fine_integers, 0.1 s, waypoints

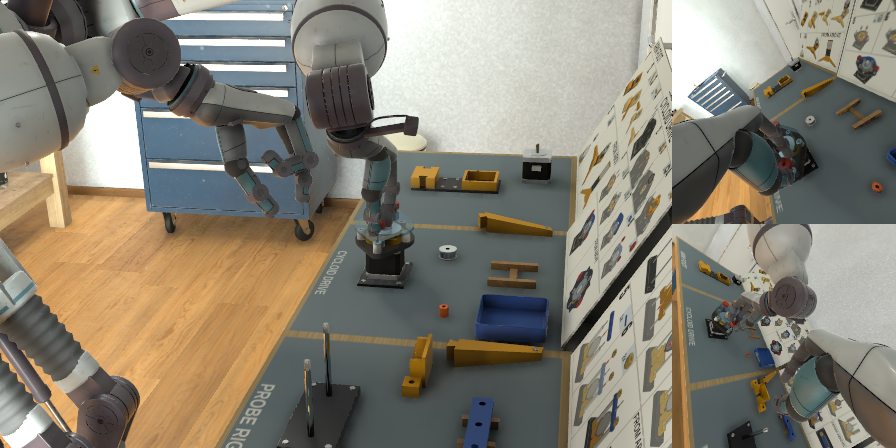R 616 -333 258, 32 -6 -95, 73 65 20, 11, tips 22 36 153, 23 81 155, 9 54 92. L 682 -65 125, 0 0 -100, -4 -100 0, 15, tips 22 -39 153, 34 -74 154, 9 -74 155. Base. Camera 950 -1467 691, -21 90 -37, 98 22 -4
61561,-33298,25842,11827,25594,1073,1128,2151,3558,15298,2298,8062,15521,870,5392,9244,68157,-6501,12484,31407,-558,-52,1503,2172,-3856,15318,3380,-7416,15436,860,-7382,15463,0,0,0

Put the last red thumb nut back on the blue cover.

61564,-33288,25839,11803,25633,1055,1172,2153,3493,15308,2282,8046,15519,891,5399,9171,68157,-6501,12284,31405,-563,-50,98,2348,-6152,14606,3194,-6401,15028,804,-6181,14925,-38,-22,-5
